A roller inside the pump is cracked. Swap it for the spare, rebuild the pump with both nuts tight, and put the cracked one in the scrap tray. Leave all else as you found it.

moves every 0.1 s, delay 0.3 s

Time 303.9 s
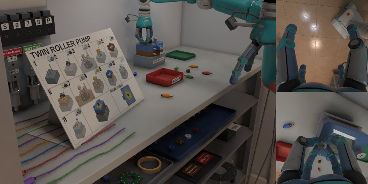C522 R507587638500600500596500529015t500486622i514500622m500515622r485500622e576529616 L567555409501600500482500598126t500573623i573500623m500427623r427500623e615529363

Rt500493500i507500500m500507499r493500500
Rt500493501i506500501m500507500
R501499501500496500500i505500501m500505501r495500501
R501499501499477500500
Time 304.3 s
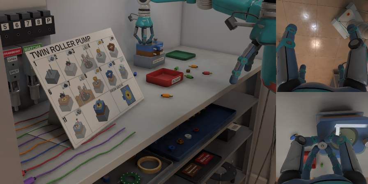C522 R507586638500600500599500510022t500482622i518500622m500518623r482500622e576529616 L567555409501600500482500598126t500573623i573500623m500427623r427500623e615529363

R501499500499457500500e500500500
R501499500500449500500
R501498500500447500500i501500500
R502499501500446499500
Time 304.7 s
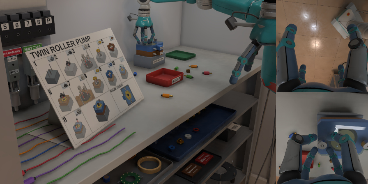C522 R507586638500600500594500533034t500477623i523500623m500524623r476500623e576529616 L567555409501600500482500598126t500573623i573500623m500427623r427500623e615529363

R501499500500446500500
R500500500500446500500e499501500
R501499500500447500500
R501498500500446500500
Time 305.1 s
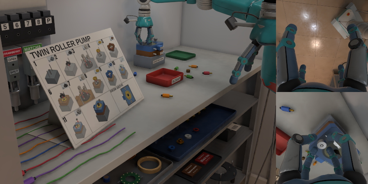C522 R507586638500600500542500591034t500476623i524500623m500524623r476500623e577530617 L567555409501600500482500598126t500573623i573500623m500427623r427500623e615529363

R501499501500446499500
R501499500500446499500
R501499500500447500500e500498500
R501499500499446500500
